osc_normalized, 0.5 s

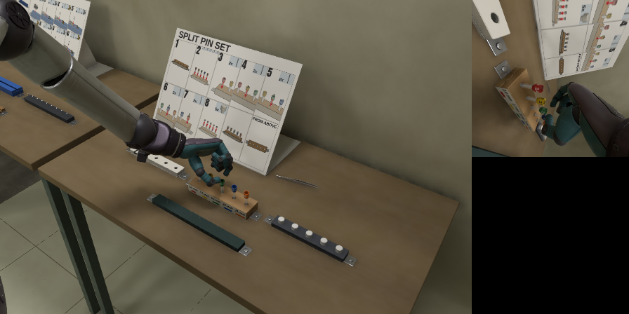R 643 171 66, 20 -74 -64, 97 26 0, 7, tips 17 31 106, 18 64 108, 6 43 73, -10 42 63, -22 40 57. Base. Camera 181 -442 725, 50 62 -61, 78 -63 0

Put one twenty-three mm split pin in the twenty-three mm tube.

[-0.427, -0.153, 0.054, 0.033, 0.005, 0.002, 0.84, 0.000, 0.000, 0.000, 0.000, 0.000, 0.000, 0.001, -0.001, 0.006, 0.000, -0.008, 0.014, 0.003, -0.009, 0.011, 0.000, 0.000, 0.000]
